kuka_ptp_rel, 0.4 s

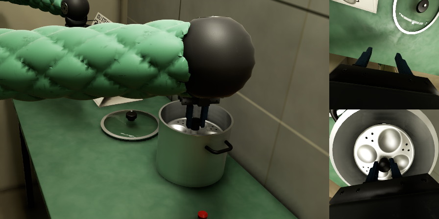R joints 105 40 -117 103 -83 71 164, 776 -177 937, 0 0 -100, 97 -26 0, 30. L joints 80 62 -82 134 -94 92 -107, 552 237 982, 0 0 -100, 0 -100 0, 66. Torso joints 668. Base. Camera 190 -975 1485, 46 76 -46, 88 -48 7

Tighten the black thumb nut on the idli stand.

R: PTP_REL {A1 0.25, A2 0.11, A3 0.18, A4 0.12, A5 0.28, A6 0.33, A7 -0.11}
R: GRIP(42.8)
L: PTP_REL {A1 0.01, A2 0.04, A3 0.01, A4 0.11, A5 -0.01, A6 0.00, A7 0.06}
